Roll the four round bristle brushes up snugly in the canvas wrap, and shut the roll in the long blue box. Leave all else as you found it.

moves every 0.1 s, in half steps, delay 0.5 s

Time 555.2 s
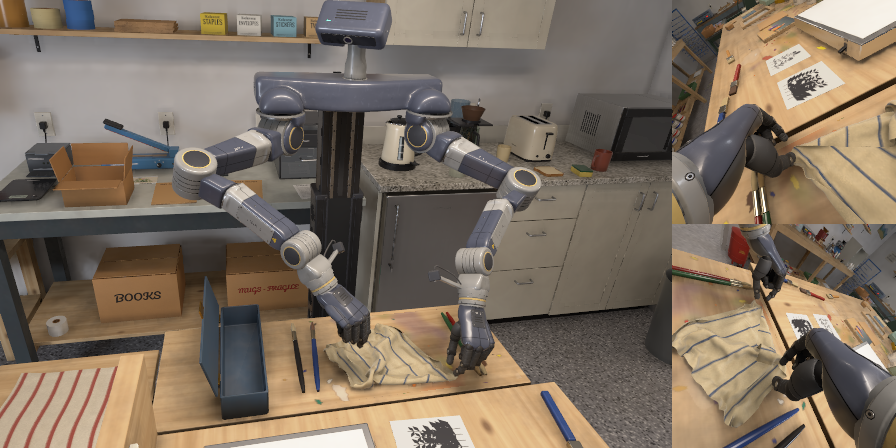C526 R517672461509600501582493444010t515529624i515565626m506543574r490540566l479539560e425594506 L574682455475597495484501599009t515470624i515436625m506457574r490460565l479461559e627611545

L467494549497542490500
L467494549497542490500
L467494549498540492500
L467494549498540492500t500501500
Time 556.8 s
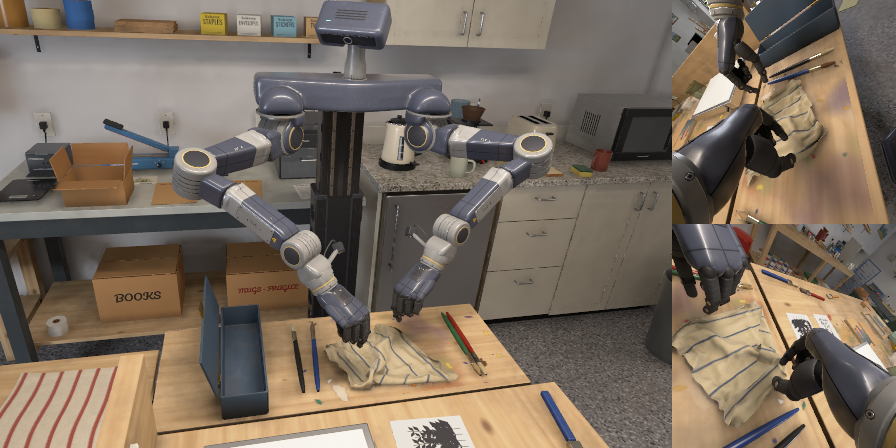C526 R517672461509600501582493444010t515529624i515565626m506543574r490540566l479539560e425594506 L551676491500600500578500562012t515472624i515434625m507457575r490460566l478461560e630587542

L463528529498468501500
L464530526497468499500
L472530519497474499500
L482530514498484501500i500499500
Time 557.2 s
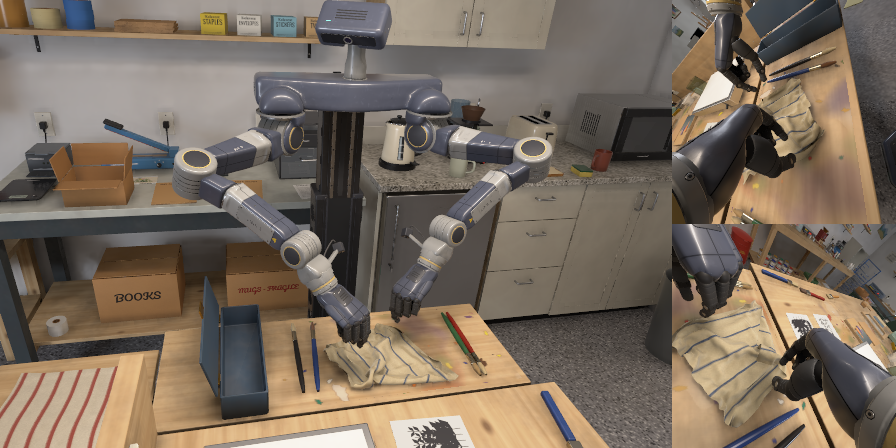C526 R517672461509600501582493444010t515529624i515565626m506543574r490540566l479539560e425594506 L548679493500600500573500569012t515472624i515434625m507457575r490460566l478461560e631594544

L493530508
L500524504
hold
L501502502
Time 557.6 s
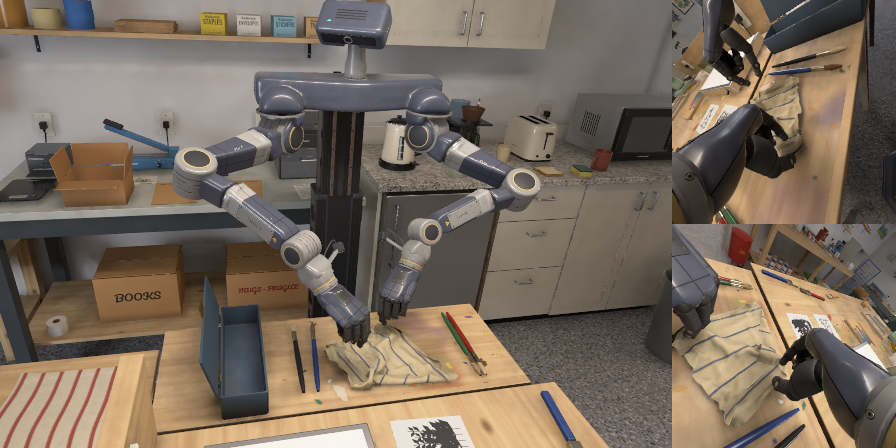C526 R517672461509600501582493444010t515529624i515565626m506543574r490540566l479539560e425594506 L542684498499600499557501582013t515473624i515434625m507457575r490460566l478461560e629613549

hold
Lt501496500i500504500
hold
hold
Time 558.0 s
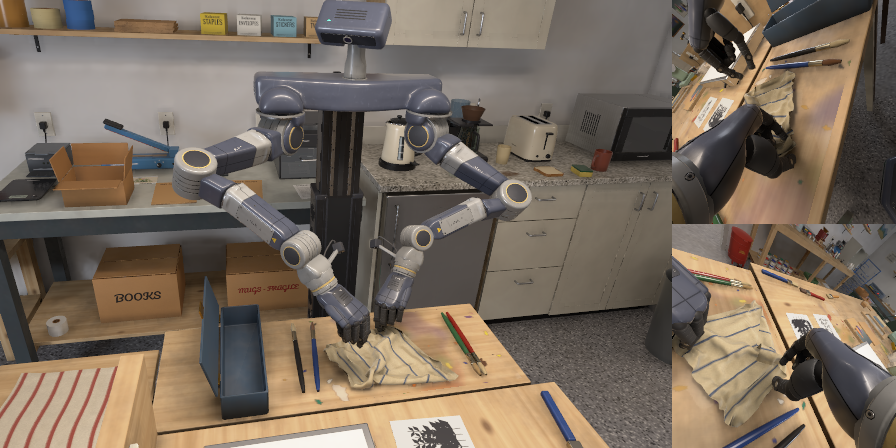C526 R517672461509600501582493444010t515529624i515565626m506543574r490540566l479539560e425594506 L540690499499600499553501585013t515473624i516433625m507457575r490460566l478461560e626622552

Lt500497500i500504500
Lt500497500i500504500
Lt500497500i500504500
Lt499497500i500504500
Lt500497500i501504500
Lt500497500i501505500
